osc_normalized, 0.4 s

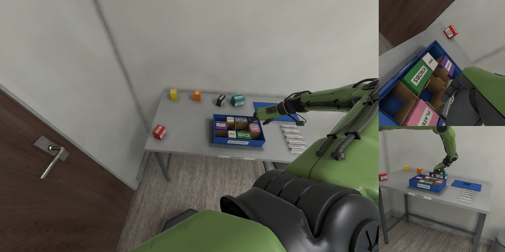R 387 -568 113, 22 -15 -96, 51 86 -1, 39, tips 15 9 125, 15 83 126, 6 44 74, -10 40 65. Base. Head -25 52. Camera 118 -32 690, 56 -26 -79, -42 -91 0

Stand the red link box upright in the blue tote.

[-0.001, 0.005, 0.001, 0.000, 0.000, 0.000, 0.19, 0.000, 0.000, 0.000, 0.000, 0.000, 0.000, 0.000, 0.000, 0.000, 0.000, 0.000, 0.000, 0.089, 0.003, 0.101, 0.000, 0.000]
